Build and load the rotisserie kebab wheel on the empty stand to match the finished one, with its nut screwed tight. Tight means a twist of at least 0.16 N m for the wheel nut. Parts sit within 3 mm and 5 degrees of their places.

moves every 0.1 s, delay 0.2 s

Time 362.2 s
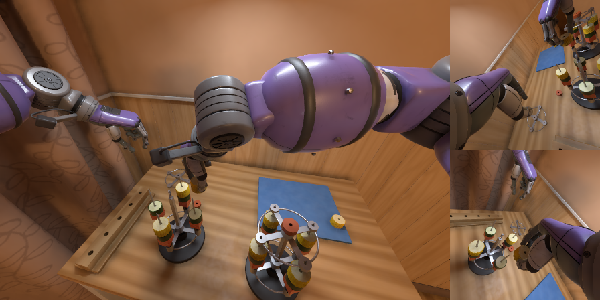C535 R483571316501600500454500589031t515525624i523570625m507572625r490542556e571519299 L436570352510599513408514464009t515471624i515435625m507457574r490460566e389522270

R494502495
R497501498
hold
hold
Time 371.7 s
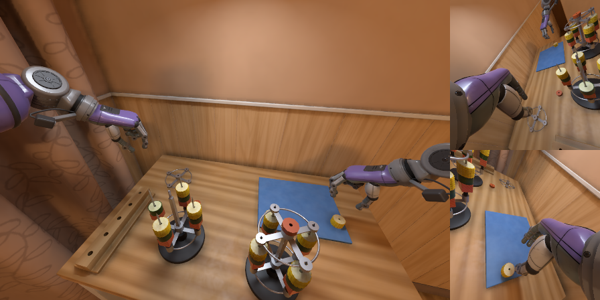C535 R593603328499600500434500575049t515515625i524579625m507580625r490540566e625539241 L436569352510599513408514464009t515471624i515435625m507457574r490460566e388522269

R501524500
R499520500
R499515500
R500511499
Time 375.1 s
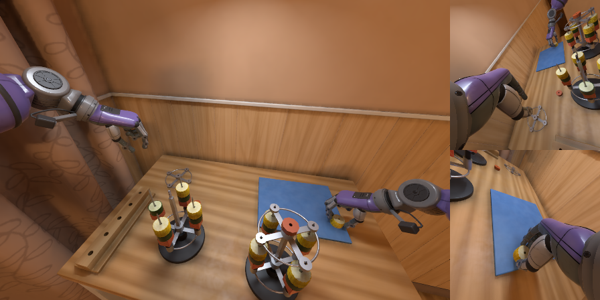C535 R595625328501600500434500575031t515524625i523570625m507571625r490540559e624544247 L436569352510599513408514464009t515471624i515435625m507457574r490460566e388522270

R500479500
R500473501r500501499
R497469501i500496499
R489467501m500494498r499501499
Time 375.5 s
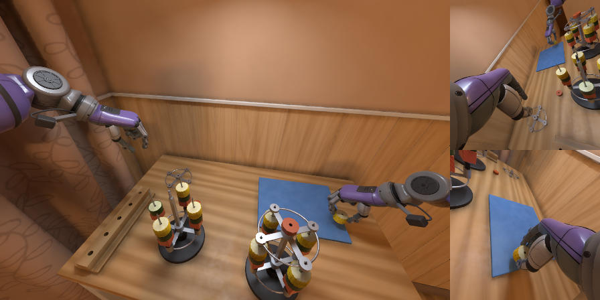C535 R595616328501600500434500575031t515524624i523570625m507571625r490542557e625541244 L436569352510599513408514464009t515471624i515435625m507457574r490460566e388522270

R480467502t500509498
R470472504
R463479506
R460483506499499500500
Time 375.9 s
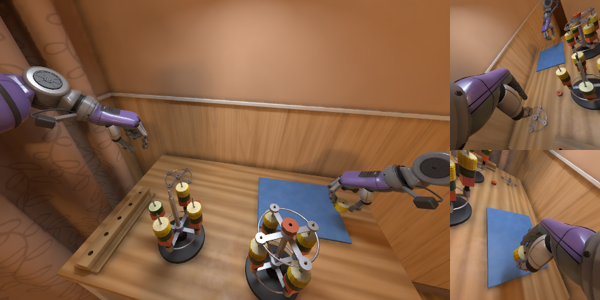C535 R586602329501600500434500575031t515524624i524569625m507570625r489543556e625539243 L435569352510599513408514464009t515471624i515435625m507457574r490460566e388522270

R459482506
R460481506500499501500e494493520
R460481506
R459481505
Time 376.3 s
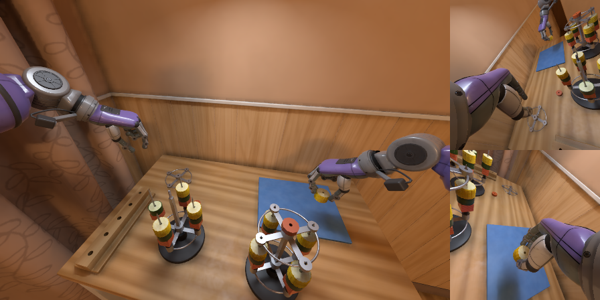C535 R569594332500600499433501574031t515524624i524569625m507570625r489543556e623538251 L436569352510599513408514464009t515471624i515435625m507457574r490460566e388522270

R460481504
R459481505
R459481505
R460482505500499500500e484489527
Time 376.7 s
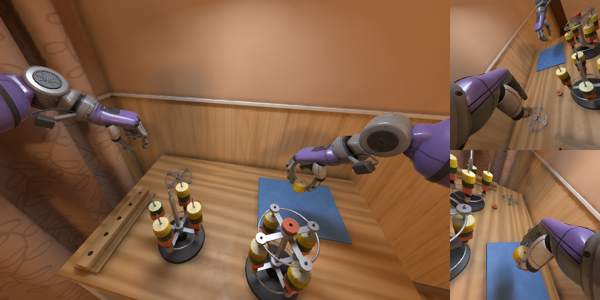C535 R551586334500600500433500574031t515524624i524569625m507570625r489543556e618535262 L436569352510599513408514464009t515471624i515435625m507457574r490460566e388522269

R461482505e482487526
R461482505
R460481505
R459483504
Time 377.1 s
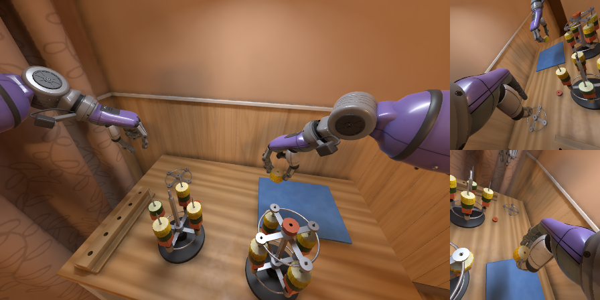C535 R534578336500600500432500573031t515524624i524569625m507570625r489543556e610530274 L435569352510599513408514464009t515471624i515435625m507457574r490460566e388521269

R458482503501499500500
R460486501e473487522
R460489498e473487520
R460493494e473491519
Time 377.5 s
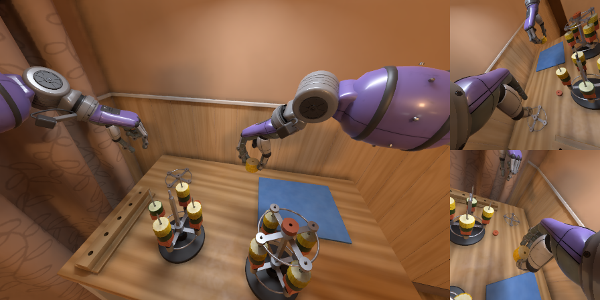C535 R515571337501600500431500573031t515524624i524569625m507570625r489543556e598525285 L436569352510599513408514464009t515471624i515435625m507457574r490460566e388522270

R458496491500499501500t501510498e471493518
R457496489
R458496488
R457499487
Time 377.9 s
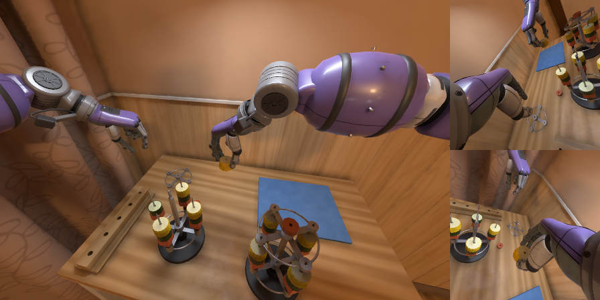C535 R497568334500600500431500572031t515524624i524569625m507570625r489543556e586521293 L435569352510599513408514464009t515471624i515435625m507457574r490460566e388521269

R456499488500499500500
R457498489e462492511
R458499488e462491509
R461500488
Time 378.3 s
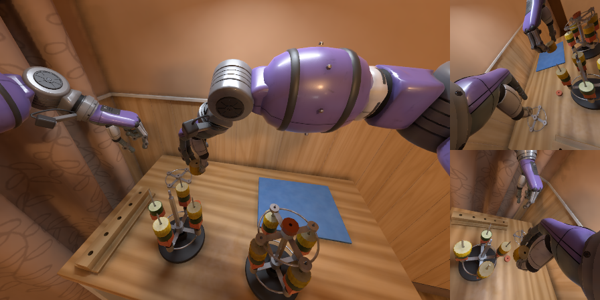C535 R478567329500600500430500572031t515524624i524569625m507570625r489543556e569519299 L436570352510599513408514464009t515471624i515435625m507457574r490460566e388522270

R463501489
R467503490
R473508490500499500500
R478509492
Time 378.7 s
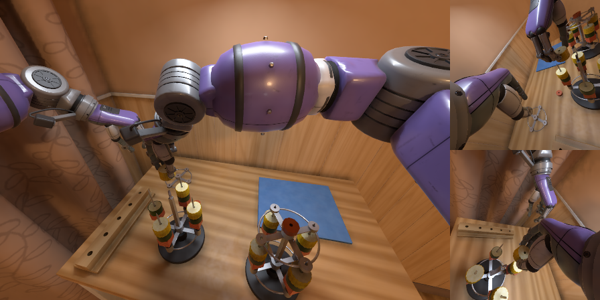C535 R462568324500600500430500572031t515524624i524569625m507570625r489543556e554517302 L435569352510599513408514464009t515471624i515435625m507457574r490460566e388522269

R483507495
R487505496
R491504497
hold
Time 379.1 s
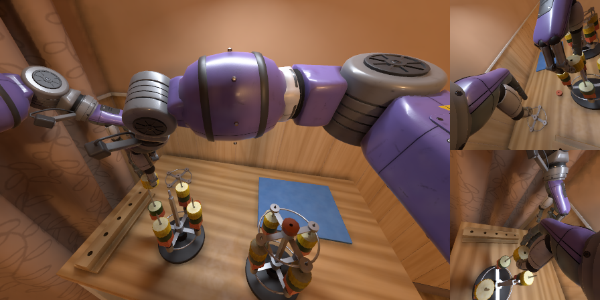C535 R454571321501600500430501571031t515524624i524569625m507570625r489543556e546519302 L436569352510599513408514464009t515471624i515435625m507457574r490460566e388522269

R499501499
hold
hold
hold
R501500498e501496499
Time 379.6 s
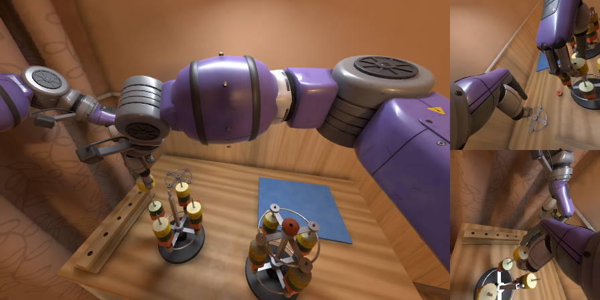C535 R452572321500600500430500571031t515524624i524569625m507570625r489543556e545519302 L436569352510599513408514464009t515471624i515435625m507457574r490460566e388522269

R502501497
hold
R501502500
R500503500
R500504500
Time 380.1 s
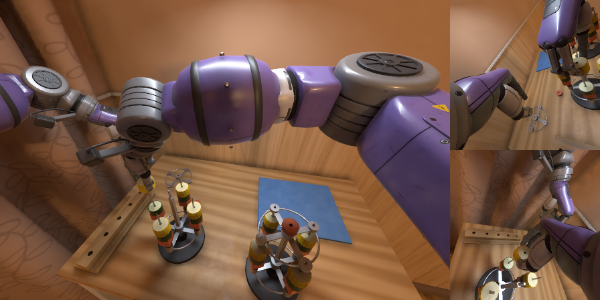C535 R453572320500600500430500571031t515524624i524569625m507570625r489543556e546519302 L436569352510599513408514464009t515471624i515435625m507457574r490460566e388522269

R500504500
R500504500
R500504500
R500505500
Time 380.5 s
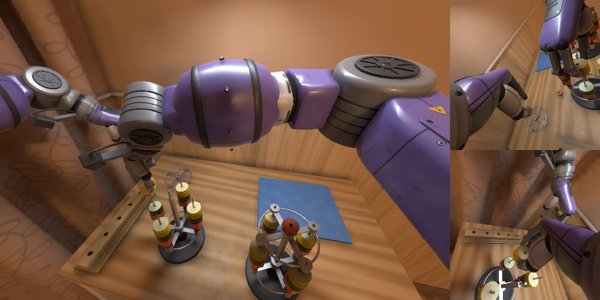C535 R453574320500600500430500571031t515524624i524569625m507570625r489543556e546520302 L436569352510599513408514464009t515471624i515435625m507457574r490460566e388522269

R500505500
R500505500
R500505500
R500506500
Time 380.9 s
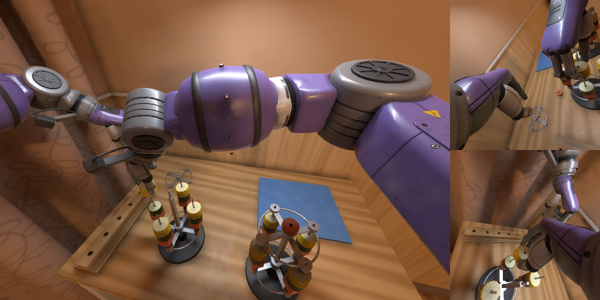C535 R453576320500600500430500571031t515524624i524569625m507570625r489543556e546521303 L436569352510599513408514464009t515471624i515435625m507457574r490460566e388522269

R500506499
R500506499
R500506500
R500506500
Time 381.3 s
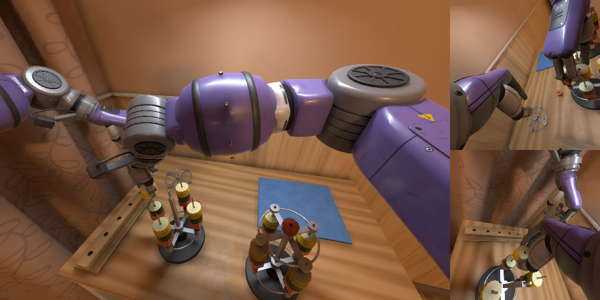C535 R453578320500600500430500571031t515524624i524569625m507570625r489543556e546522303 L436569352510599513408514464009t515471624i515435625m507457574r490460566e388522269

R500505500
R500505500
R500505500
R500505500
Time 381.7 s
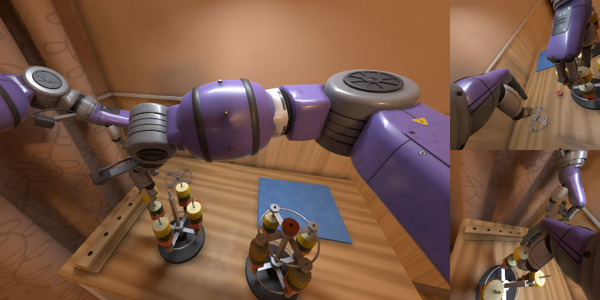C535 R453581320500600500430500571031t515524624i524569625m507570625r489543556e545524303 L436569352510599513408514464009t515471624i515435625m507457574r490460566e388522269

R500506500
R500506500
R500506500
R500505500
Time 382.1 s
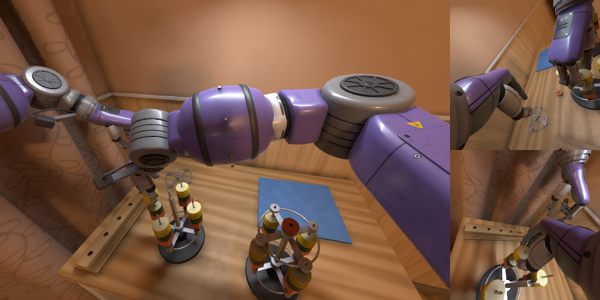C535 R453583320500600500430500571031t515524624i524569625m507570625r489543556e545526303 L436569352510599513408514464009t515471624i515435625m507457574r490460566e388522269

R500505500
R500506500
R500506500
R499506500
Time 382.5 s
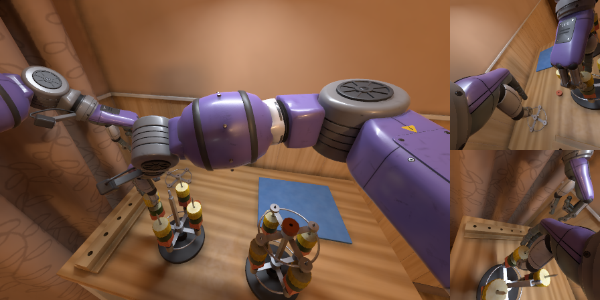C535 R453586320500600500430500571031t515524624i524569625m507570625r489543556e545527304 L436569352510599513408514464009t515471624i515435625m507457574r490460566e388522269

R499505500e499500499
R500505500e499499499
R500505500
R501506500
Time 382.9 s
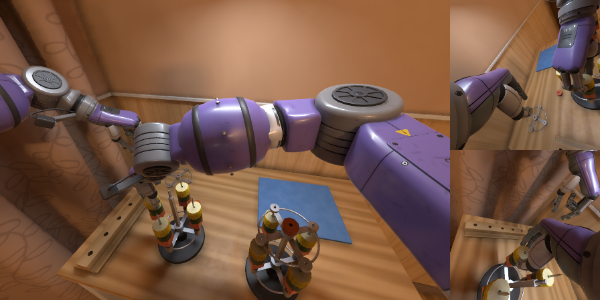C535 R452588320500600500430500571031t515524624i524569625m507570625r489543556e545527303 L435569352510599513408514464009t515471624i515435625m507457574r490460566e388521269

R500503501
hold
R500500500t502510498i499497500m499494498
hold
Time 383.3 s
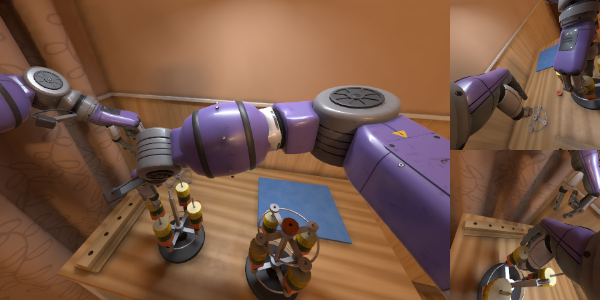C535 R453591320500600500430500571031t515524624i524569625m507570625r489543556e545529304 L436570352510599513408514464009t515471624i515435625m507457574r490460566e388522270

Rt501508499i500498500m500496499
Rt500502500i500499500m500499500
Rt499499500i500500499m501501500
Rt499499500i500501500m500501500
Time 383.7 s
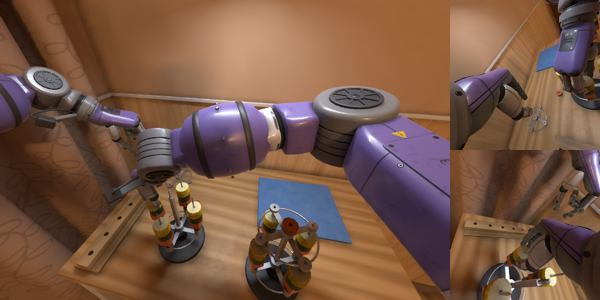C535 R453591320500600500430500571031t516524625i524570625m506570625r489543556e545529304 L436570352510599513408514464009t515471624i515435625m507457574r490460566e388522270

Rt499498500i500502500m500502500
Rt500498500i500503500m500503500
Rt500494500i500506500m500505500r500499502
Rt500493500i500506500m500506500r500499505
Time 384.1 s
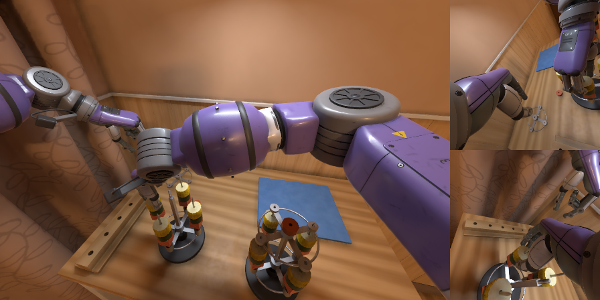C535 R453590320500600500430500571035t515522625i524572625m506572625r489543556e545529304 L436570352510599513408514464009t515471624i515435625m507457574r490460566e388522270

Rr501499505
Ri500502500r501499506
Rr500499505
Rr500499504
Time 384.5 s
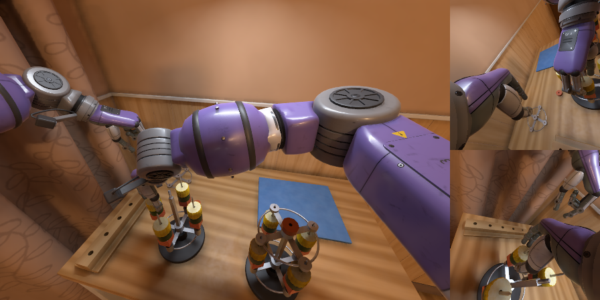C535 R453590320500600500430500571048t515515625i524578625m506579625r490541561e545529304 L436570352510599513408514464009t515471624i515435625m507457574r490460566e388522270

hold
hold
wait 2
R500496500
R500491500
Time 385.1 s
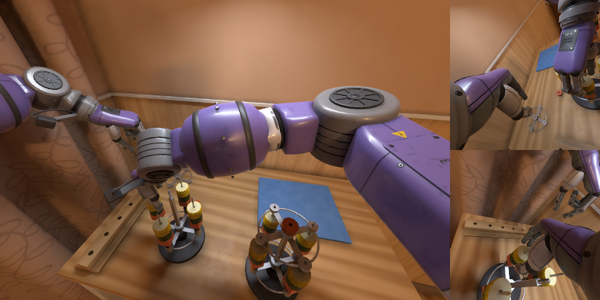C535 R453590320500600500430500571049t515514625i524578625m506579625r490540566e545529304 L436570352510599513408514464009t515471624i515435625m507457574r490460566e388522270

R500486500
R500481500
R500476500
R501472501
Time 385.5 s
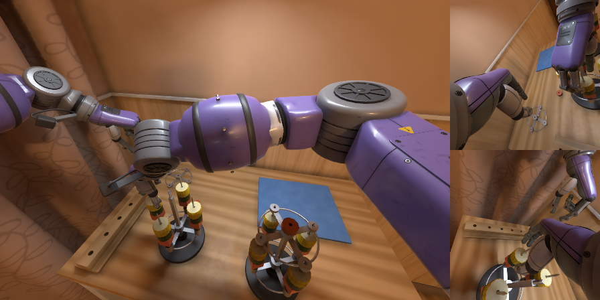C535 R453584320500600500430500571049t515514625i524578625m506579625r490540566e545526304 L436570352510599513408514464009t515471624i515435625m507457574r490460566e388522270

R505468503e506481497
R510468504500498500500e512481497
R521480508500496500500e523491498
R531492513500495500500
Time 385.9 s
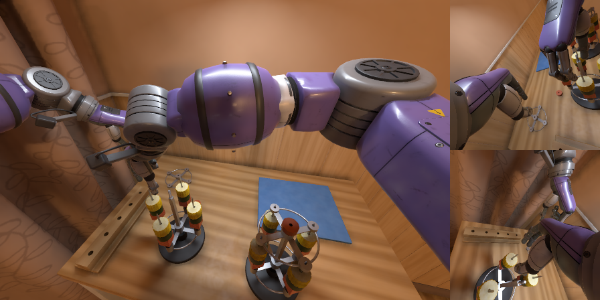C535 R455571321500600500429500570049t515514625i524578625m506579625r490540566e548518302 L436570352510599513408514464009t515471624i515435625m507457574r490460566e388522270

R535498515499494500500
R536500515499494500500
R537500516500494500500
R535500514500494500500
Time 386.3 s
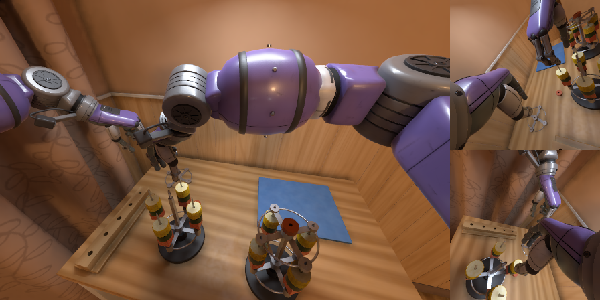C535 R470569327500600500423500564049t515514625i524578625m506579625r490540566e563520301 L435569352510599513408514464009t515471624i515435625m507457574r490460566e388522269

R536501514500493500500e531505492
R535502513500493500500
R537503511500493499500
R538505509500492499500
